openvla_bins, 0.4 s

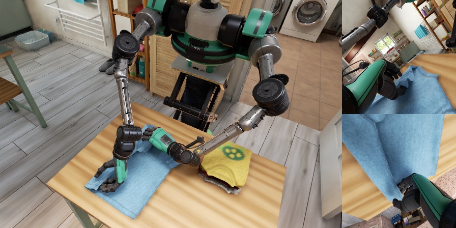R -250 232 754, -87 47 17, 50 81 32, 22, tips 15 28 124, 21 65 126, 4 65 125, -13 66 122, -28 68 109. L -76 107 890, -50 25 83, 54 84 7, 30, tips 14 -24 124, 21 -69 125, 4 -69 125, -12 -70 122, -27 -72 109. Base. Camera 745, 6 -71 -70

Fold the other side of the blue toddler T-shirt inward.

138 123 120 119 139 117 59 128 128 128 128 128 128 128 128 128 128 128 128 128 128 128 138 128 114 121 123 107 79 128 128 128 128 128 128 128 128 128 128 128 128 128 128 128 128 128 128
